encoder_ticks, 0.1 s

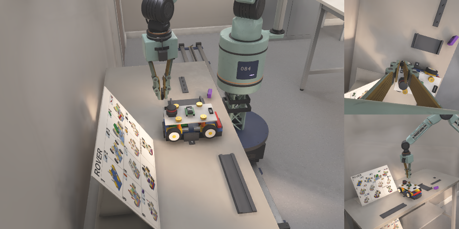R joints 40 40 90 -1 51 133, 674 -537 146, -1 0 -100, -14 99 0, 13. Torso joints 104. Base. Camera 1745 -578 798, -81 6 -58, 9 100 -3
2498,2503,3070,2039,2625,3559,13,104,0,0,2048

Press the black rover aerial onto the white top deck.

2482,2511,3036,2051,2645,3631,0,104,0,0,2048
